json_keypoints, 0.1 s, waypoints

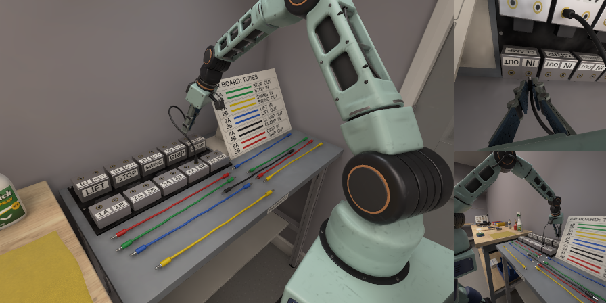R 676 -156 115, 40 12 -91, -29 96 0, 11. Base. Camera 42 395 518, 53 -67 -52, -77 -64 4
{"arm": {"points": [627.4, -170.9, 224.3, 680.2, -171.3, 115.5, 671.4, -141.7, 115.5]}, "base": [0.0, 0.0, 0.000]}

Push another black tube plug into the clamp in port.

{"arm": {"points": [627.5, -172.3, 214.3, 678.9, -167.5, 105.5, 673.1, -148.2, 105.5]}, "base": [-0.6, 0.0, 0.000]}
